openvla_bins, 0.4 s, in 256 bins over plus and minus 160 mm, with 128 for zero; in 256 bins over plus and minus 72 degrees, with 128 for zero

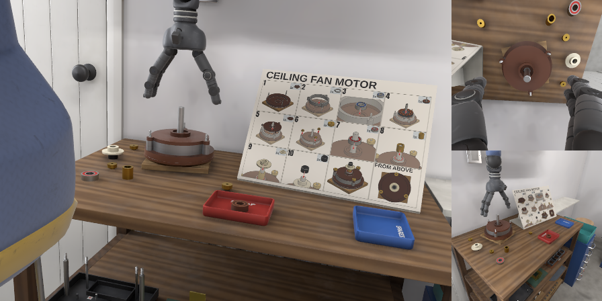R -113 -149 1124, -7 96 26, -97 -13 22, 152, tips 0 -92 177, 15 90 178, -15 90 179. Base. Camera 350, 7 -96 -26

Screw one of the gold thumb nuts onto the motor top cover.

96 119 149 133 60 109 210 128 139 127 128 115 128 128 116 128 128 128 128
